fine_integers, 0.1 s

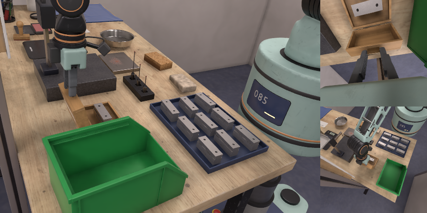R 713 -150 122, 4 0 -100, 0 100 0, 28. Camera 865 451 504, -48 -68 -55, -86 50 12
71314,-15014,12207,30,30969,-40,2784

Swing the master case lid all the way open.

71244,-14970,12258,31,30955,-62,4285
